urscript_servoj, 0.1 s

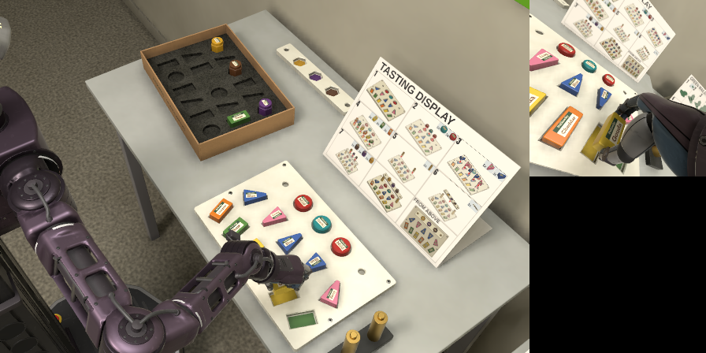R joints 91 91 -112 115 50 -45 55, 424 -403 70, 0 0 -100, 98 -22 0, 53, tips 12 6 105, 20 72 105, 5 72 105, -9 36 47, -19 35 43. Torso joints 699. Base. Camera 82 -838 1119, 34 52 -78, 83 -55 0
servoj([1.5961, 1.5903, -1.9485, 2.0016, 0.8725, -0.7928, 0.9569])
rq_move(88)
set_thumb([0.012, 0.006, 0.105])
set_index([0.020, 0.072, 0.105])
set_middle([0.005, 0.072, 0.105])
set_ring([-0.009, 0.036, 0.047])
set_little([-0.019, 0.035, 0.043])
set_torso([0.699])
set_base([0.000, 0.000, 0.0000])

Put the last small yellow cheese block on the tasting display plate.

servoj([1.5952, 1.5916, -1.9490, 1.9978, 0.8754, -0.7891, 0.9531])
rq_move(133)
set_thumb([0.013, 0.025, 0.103])
set_index([0.019, 0.063, 0.105])
set_middle([0.005, 0.062, 0.104])
set_ring([-0.009, 0.035, 0.048])
set_little([-0.018, 0.035, 0.043])
